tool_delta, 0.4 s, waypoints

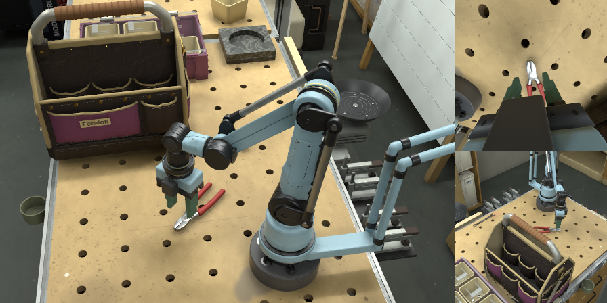R -98 962 838, 0 100 0, -83 0 55, 46. Camera 1030, 1 68 73, 100 -1 0

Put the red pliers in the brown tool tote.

R503501555500500501500
